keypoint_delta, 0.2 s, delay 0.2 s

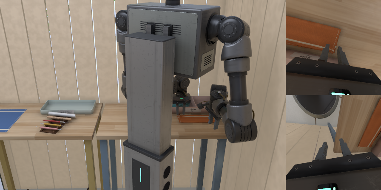R 375 712 1236, 2 98 17, -35 -15 92, 40. L 231 755 1460, 3 100 2, -100 3 -1, 27. Base. Camera 1600, 0 40 92, 100 0 0

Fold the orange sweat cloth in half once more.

R500500500 L496525497499499499499499501 B500500500
